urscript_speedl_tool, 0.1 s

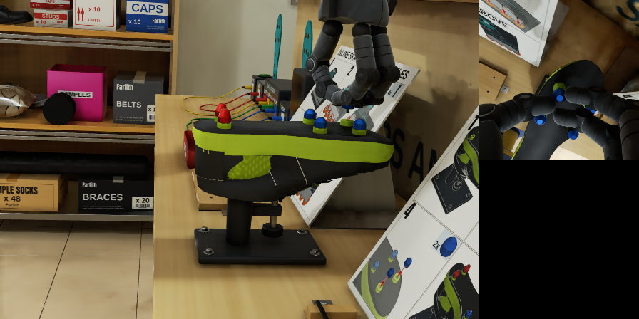R 160 144 879, 2 100 -2, 55 -3 -83, 4, tips 0 -16 159, 15 16 160, -15 4 158. Base. Camera 359, 2 26 97, 100 -7 0

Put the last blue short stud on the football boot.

speedl(in_tool([-0.001, 0.000, 0.021, 0.06, 0.00, 0.00]), a=5)
rq_move(255)
set_thumb([0.000, 0.000, 0.000])
set_index([0.000, 0.000, 0.000])
set_middle([0.000, 0.000, 0.000])
set_base([0.000, 0.000, 0.00])
